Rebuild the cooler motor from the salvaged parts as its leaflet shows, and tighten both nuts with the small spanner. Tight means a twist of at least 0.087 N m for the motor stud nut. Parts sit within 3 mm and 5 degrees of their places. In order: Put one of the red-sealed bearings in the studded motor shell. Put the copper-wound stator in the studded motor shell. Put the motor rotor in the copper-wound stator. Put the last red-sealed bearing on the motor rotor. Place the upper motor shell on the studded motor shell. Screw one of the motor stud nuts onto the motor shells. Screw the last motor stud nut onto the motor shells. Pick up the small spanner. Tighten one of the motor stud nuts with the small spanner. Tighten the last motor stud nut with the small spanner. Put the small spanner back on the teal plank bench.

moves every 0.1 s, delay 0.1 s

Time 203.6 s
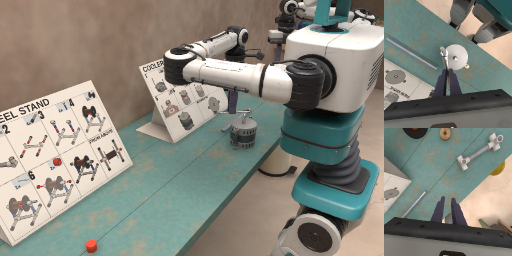C528 R595617602500600500600500503020e669564601 L536630529500600500515500401009e493570468

L497517502
L499517501500499500500
L502511501
L505506502
L506502503
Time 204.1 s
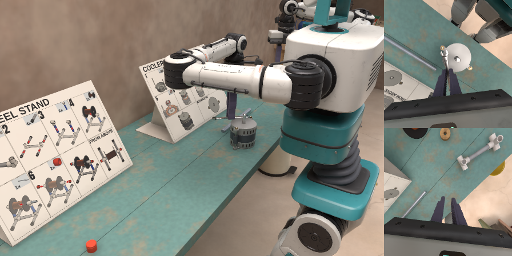C528 R595617602500600500600500503020e669564601 L536636529500600500517500401009e493573468

L507500503
L508499504
L504500503
L501500501
hold
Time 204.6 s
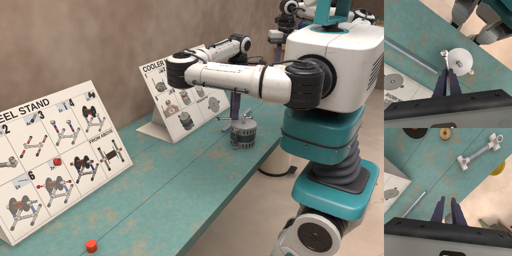C528 R595617602500600500600500503020e669564601 L539637531500600500516500401009e494573470

hold
L499500505500507500500
L499500508500514500500
L499500510500517500500
L500500511500518500500
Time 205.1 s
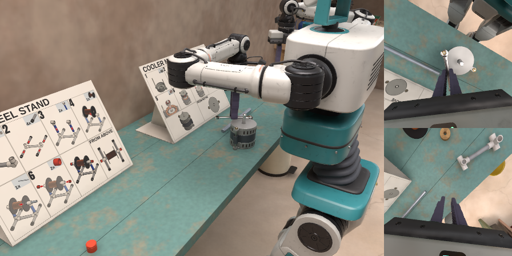C528 R595617602500600500600500503020e669564601 L539637533500600499503499400009e495574472

L500500511501518500500
L501500510501517500500
L502499510501517500500
L502500510500517500500
L503500510500518500500e505496508
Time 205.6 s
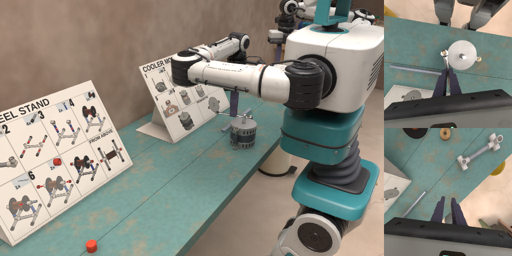C528 R595617602500600500600500503020e669564601 L539637538500600499469499405009e497574475

L504499510501518500500
L504499509501518500500
L505499508501517500500
L506500509500518500500
L506500508500517499500
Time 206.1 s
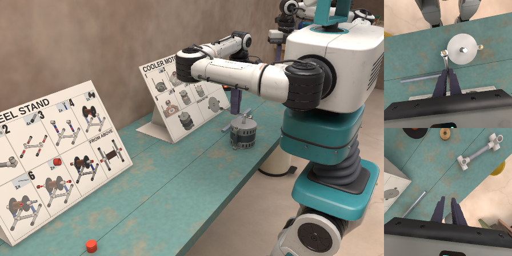C528 R595616602500600500600500503020e669564601 L542637543500600500440499420009e500573480

L504500506501513499500
L503499504501509500500
L503499503501507500500
L503500503500507500500
L503500503500507499500
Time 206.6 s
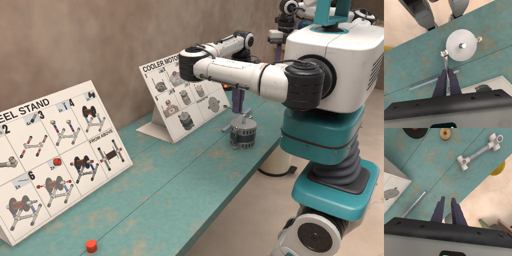C528 R595616602500600500600500503020e669564601 L544637545500600500426499433009e502573483

L503500503500507500500
L504499504501511500500
L506500505501515499500
L504500504500511499500
L499500499500497500500
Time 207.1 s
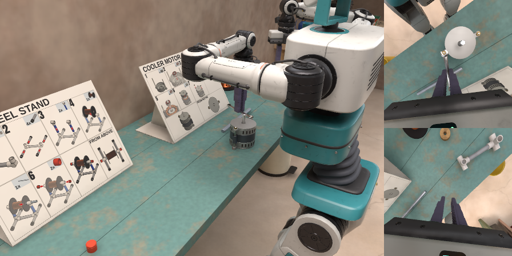C528 R595616602500600500600500503020e669564601 L546637547500600499415500447009e504573485

hold
L499500499500497500500
hold
hold
L503500501500506500500
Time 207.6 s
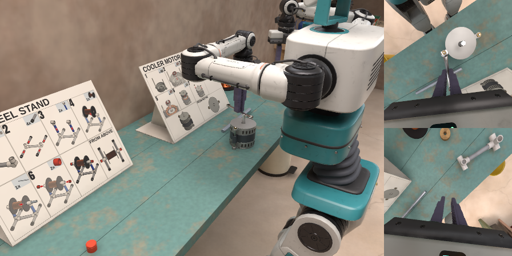C528 R595617602500600500600500503020e669564601 L545637546500600500418499443009e504573484

L505500503500511500500
L503500502500508500500
hold
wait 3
L498500499501498500500
L496500499501495500500
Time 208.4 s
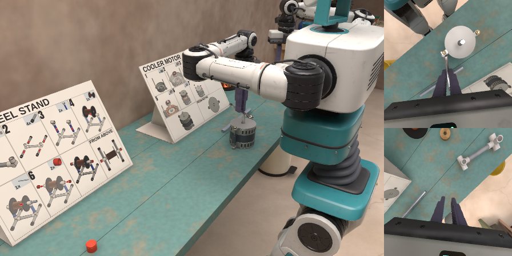C528 R595617602500600500600500503020e669564601 L547637547500600499413499451009e505573485

L494500501500495500500
L493499503500497500500
L493498505
L492495504
L491488497500505500500
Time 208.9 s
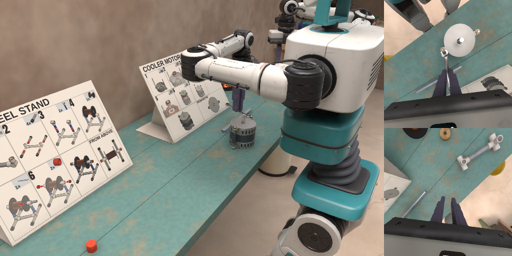C528 R595617602500600500600500503020e669564601 L544637548500600501416500445009e504573484

L487485487500511500500
L477492472500522500500
L467502460499533500500e473500459
L463508454499537500500e473503450
L463508453499538500500e476505446
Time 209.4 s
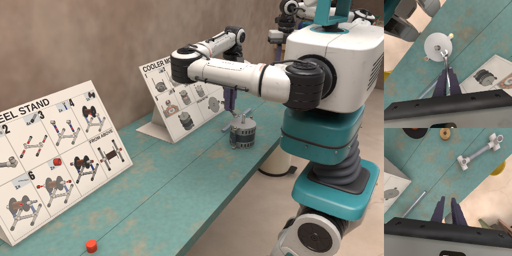C528 R595617602500600500600500503020e669565601 L533633538500600501403500475009e495571472

L463508453499538500500e481505445
L463509453499538501500e486503445
L462509453499538501500
L462509453499538500500
L462510453499538500500
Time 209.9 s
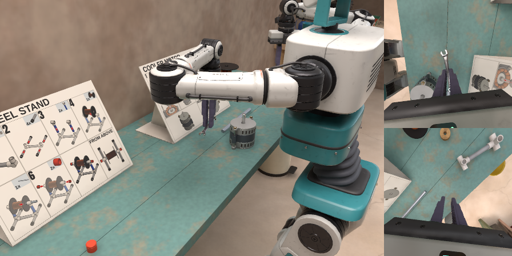C528 R595617602500600500600500503020e669565601 L513637512500600501411500545009e486574441

L463511453499538501500
L464511454500538501500
L463510454500538500500e513498449
L462511454499538500500e515497453
L463512455500538501500e516499461
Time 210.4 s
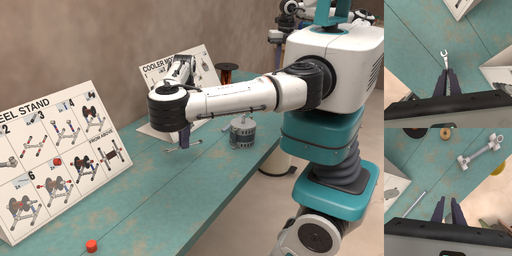C528 R595616602500600500600500503020e669564601 L492643486501600501462500592009e489576411

L468516459500534501500e515500468
L474518468500527501500
L485521482500515501500
L495522494
L500517500499501501500
